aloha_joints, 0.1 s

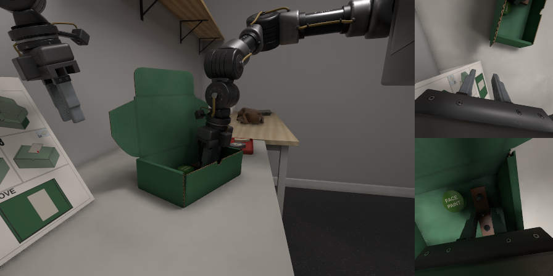R joints 89 -3 -120 85 -60 -9 8, 525 -16 825, 18 -1 -98, -15 -99 -2, 29. L joints 105 20 -131 51 -62 48 -152, 664 286 995, -7 -26 -96, -99 16 3, 36. Torso joints 757. Base. Camera 225 539 1052, 47 -85 -22, -87 -49 1
[1.826, 0.348, -2.290, 0.899, -1.084, 0.835, -2.644, 0.33, 1.558, -0.047, -2.090, 1.492, -1.055, -0.158, 0.131, 0.27, 0.757, 0.000, 0.000, 0.000]

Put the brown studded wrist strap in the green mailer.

[1.825, 0.347, -2.291, 0.897, -1.084, 0.836, -2.645, 0.33, 1.547, -0.054, -2.097, 1.480, -1.051, -0.169, 0.128, 0.40, 0.757, 0.000, 0.000, 0.000]
